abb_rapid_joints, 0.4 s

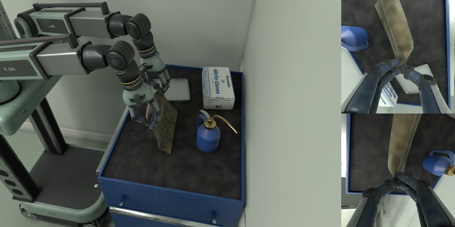R joints 7 104 125 2 -88 -27, 643 -232 134, 27 0 -96, 90 35 26, 0, tips 0 -7 146, 12 4 148, -12 5 148. L joints -24 103 173 -6 -88 4, 645 -67 138, 27 0 -96, -90 34 -26, 0, tips 0 9 146, 12 -4 147, -12 -2 147. Torso joints 692. Camera 821 -793 733, -14 71 -69, 98 19 0
T_ROB_R: MoveAbsJ [6.6,103.5,125.0,1.6,-87.7,-26.6], vmax, fine, tool0;
T_ROB_R: g_MoveTo 0.0;
T_ROB_R: Set_thumb [0.0,-6.9,146.4];
T_ROB_R: Set_index [11.5,4.2,147.8];
T_ROB_R: Set_middle [-11.5,5.4,147.7];
T_ROB_L: MoveAbsJ [-24.1,102.8,173.4,-6.3,-88.4,3.6], vmax, fine, tool0;
T_ROB_L: g_MoveTo 0.0;
T_ROB_L: Set_thumb [0.0,9.3,145.7];
T_ROB_L: Set_index [11.5,-3.7,146.9];
T_ROB_L: Set_middle [-11.5,-1.9,147.2];
Set_torso [691.7];

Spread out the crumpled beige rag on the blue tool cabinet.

T_ROB_R: MoveAbsJ [6.9,108.6,120.9,2.7,-84.6,-26.8], vmax, fine, tool0;
T_ROB_R: Set_thumb [0.0,10.7,137.5];
T_ROB_R: Set_index [11.5,-10.4,140.9];
T_ROB_R: Set_middle [-11.5,-9.0,140.8];
T_ROB_L: MoveAbsJ [-24.8,107.8,171.1,-9.8,-85.7,3.7], vmax, fine, tool0;
T_ROB_L: Set_thumb [0.0,-6.7,137.9];
T_ROB_L: Set_index [11.5,8.3,140.9];
T_ROB_L: Set_middle [-11.5,11.9,140.4];
